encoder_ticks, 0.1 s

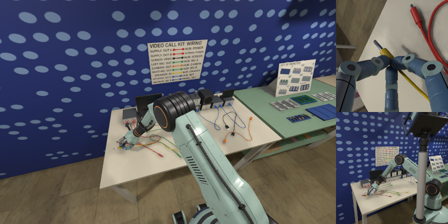R joints -21 49 90 -107 -42 -131, 490 387 56, -1 72 -69, 1 -69 -72, 3, tips 0 -12 147, 8 3 143, -7 3 143. Torso joints 277. Base. Head -14 44. Camera 52 190 731, 70 -17 -69, -24 -97 0
1805,2610,3068,835,1569,559,3,0,-12,147,8,3,143,-7,3,143,277,0,0,2048,1889,2548

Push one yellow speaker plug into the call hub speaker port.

1831,2573,3107,856,1580,553,0,0,-13,147,2,1,139,0,1,139,277,0,0,2048,1889,2548
